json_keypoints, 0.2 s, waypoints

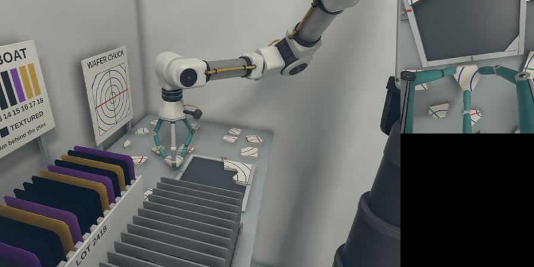R 359 -458 844, 1 0 -100, 93 37 1, 50, tips 0 -31 199, 27 16 199, -27 15 199. Base. Camera 457 304 1337, -21 -86 -47, -97 23 1
{"arm": {"points": [357.9, -457.4, 964.3, 326.6, -470.9, 844.2, 391.1, -444.9, 844.5], "thumb": [0.0, -30.8, 198.6], "index": [27.1, 15.8, 199.0], "middle": [-27.1, 15.4, 198.9]}, "base": [0.0, 0.0, 0.000]}

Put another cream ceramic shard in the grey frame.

{"arm": {"points": [294.8, -426.7, 967.1, 268.0, -433.3, 847.2, 321.2, -420.1, 847.1], "thumb": [0.0, -18.7, 195.9], "index": [10.0, 6.1, 194.4], "middle": [-10.2, 6.0, 194.4]}, "base": [-0.2, -0.1, 0.000]}
